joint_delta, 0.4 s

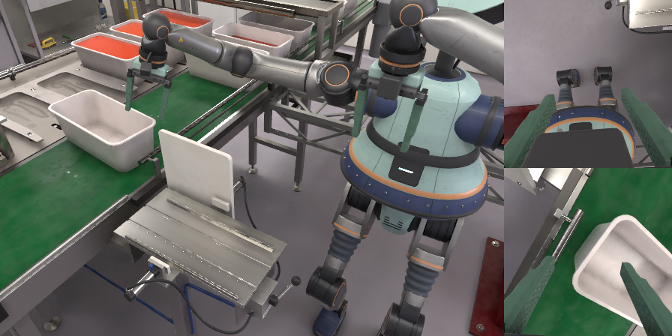R joints 51 87 -17 75 -110 108 -48, 349 -660 190, 20 -19 -96, 43 -86 26, 80. L joints 128 0 -80 69 -56 110 -101, 345 -42 324, 0 0 -100, 0 -100 0, 80. Torso joints 330. Camera 977 72 727, -66 -41 -62, -53 85 0

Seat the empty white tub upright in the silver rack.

R587436454472400517718500 L499501500503500498501500 T501
